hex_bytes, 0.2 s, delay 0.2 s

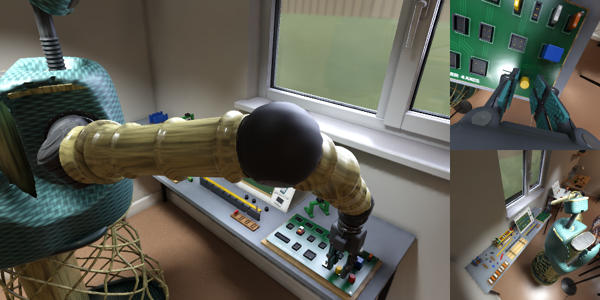R 333 723 633, 0 100 0, 69 0 -72, 30. Base. Camera 1515, 0 47 88, 100 1 0

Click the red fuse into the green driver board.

8017A369D7E57FE7FCD84800800800
